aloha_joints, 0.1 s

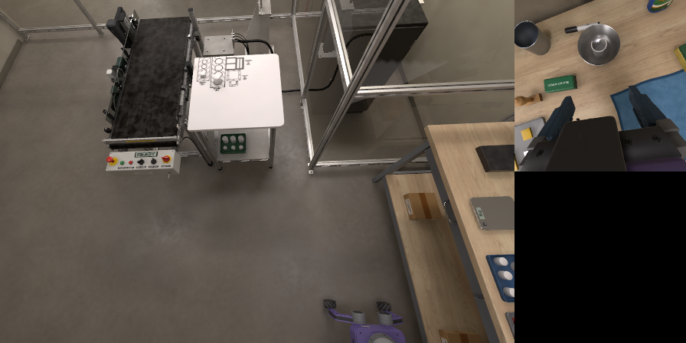R joints 13 12 0 26 19 4 -24, 645 -122 239, 50 -5 -87, -10 -100 0, 94. Torso joints 189. Base. Camera -740 551 1223, -5 35 -93, 100 3 -4
[0.229, 0.208, -0.007, 0.447, 0.333, 0.073, -0.426, 1.00, 0.189, 0.000, 0.000, 0.000]

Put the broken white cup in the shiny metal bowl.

done
